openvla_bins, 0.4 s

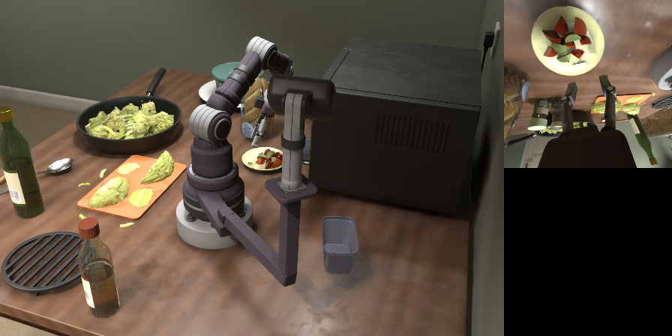R 10 -79 1372, -35 84 42, 4 46 -89, 40. Camera 719, 0 -86 -51

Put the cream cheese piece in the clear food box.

129 136 137 127 129 129 110
